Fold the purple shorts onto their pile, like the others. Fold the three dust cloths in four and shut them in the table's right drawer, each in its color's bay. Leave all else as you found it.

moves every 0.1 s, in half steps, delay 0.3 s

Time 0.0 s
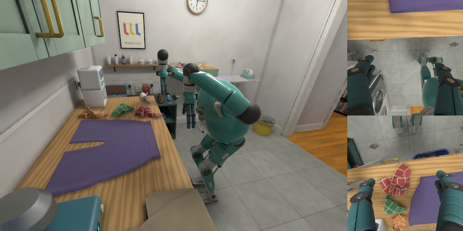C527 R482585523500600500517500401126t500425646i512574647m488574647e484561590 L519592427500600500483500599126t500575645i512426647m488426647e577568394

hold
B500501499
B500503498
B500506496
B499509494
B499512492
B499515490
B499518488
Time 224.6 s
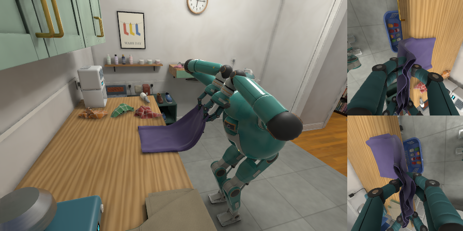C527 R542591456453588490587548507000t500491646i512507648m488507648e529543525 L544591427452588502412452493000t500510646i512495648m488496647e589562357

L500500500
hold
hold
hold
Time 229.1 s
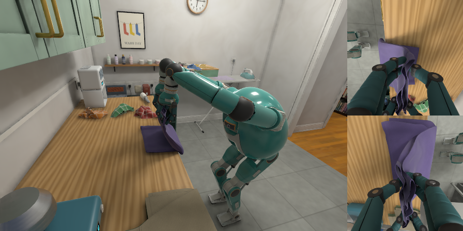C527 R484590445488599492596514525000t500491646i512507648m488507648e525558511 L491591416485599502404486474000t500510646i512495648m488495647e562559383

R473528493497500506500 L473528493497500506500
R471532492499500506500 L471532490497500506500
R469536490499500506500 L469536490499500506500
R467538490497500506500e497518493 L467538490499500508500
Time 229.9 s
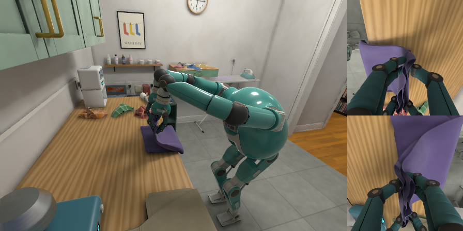C527 R473603441481598489595521525000t500491646i512507648m488507648e523565508 L480603413478598500405479475000t500510646i512495648m488495647e559565384

R471544492496500509500 L473546493498500510500
R473544493498500510500 L475544493498500510500
R475542493498500510500 L477540494498500510500
R479540494497500507500 L479540494499500508500
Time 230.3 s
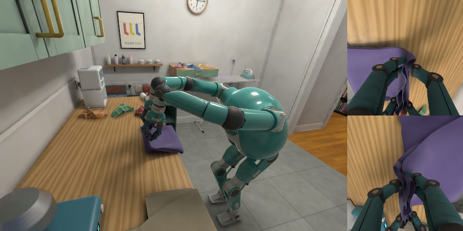C527 R466612439475596487593527525000t500491646i512507648m488507648e522570507 L472613411473596498407473476000t500510646i512495648m488495647e557570385

R483536495497500507500 L483538495497500507500
R487536495499500508500 L487534495497500507500
R488530498499500508500 L488528498499500508500
R492524499499500506500 L493526497499500506500
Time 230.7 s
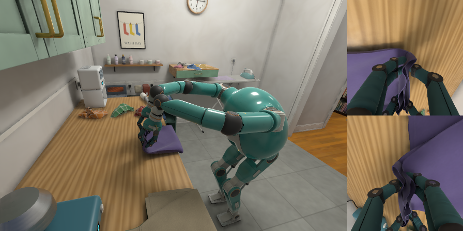C527 R460621438469594486591534524000t500491646i512507648m488507648e521575507 L467622409466594497409467476000t500510646i512495648m488495647e556576384

R496514499499500504500 L496514499499500504500
L498504500
hold
hold
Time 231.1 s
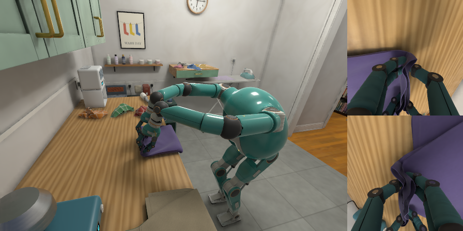C527 R457629437464592485589539524000t500491646i512507648m488507648e520580508 L464629409462592495411462477000t500510646i512495648m488496647e556579383

R494498499500500502500m500476486 L496498497500500502500t500471483m500521488
R490496498499500504500t500519489i500485491m500485491 L491496496499500506500t500481489i500515490m500512492
R489496496497500507500t500499497i500504497m500504497 L487494495499500508500t500501497i500495497m500493498
R487496495496500509500t500484500i500517499m500517499 L486496497499500508500t500515500i500481499m500481500
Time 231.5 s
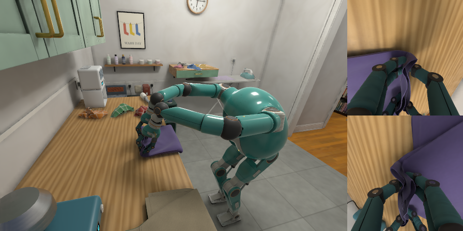C527 R457629437463592485589539523000t500491646i512507648m488507648e520580508 L464629409461592495411461477000t500510646i512495648m488496647e556579383

R482498497498500510500t500481501i500519500m500519500 L484498497496500509500t500519501i500480500m500479501
R481498494498500510500t500483501i500517500m500517500e504494499 L480498496496500511500t500517501i500482500m500482501
R481498494496500511500t500493500i500507500m500507500 L479498494498500512500t500507500i500493500m500493500
R479496494496500511500t500499500i500501500 L479498494498500512500t500501500m500499500
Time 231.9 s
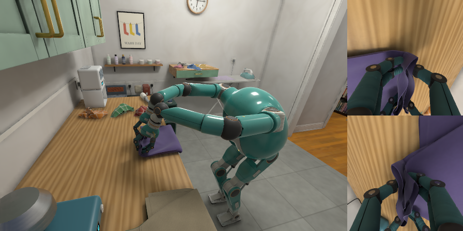C527 R454628436458589483586545523016t500483645i512516646m488516646e520580508 L461628408456590494413456477016t500517645i512484647m488484646e556580382

R478500496498500512500m500499500 L481500494498500512500i500501500
R479498494498500512500 L478496496496500511500
R481498494498500510500 L481496494496500509500t500499500
R483498495496500509500 L482498497498500510500
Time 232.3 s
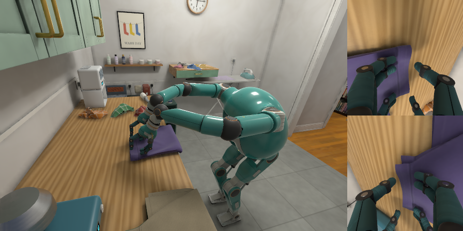C527 R449627435451585481582552521038t500472646i512527646m488527646e520579508 L456628406448585492418448478038t500528645i512473647m488473647e556580383

R486498497497500507500 L484500497499500508500
R488498498499500506500 L488500498499500506500
L494498499
hold
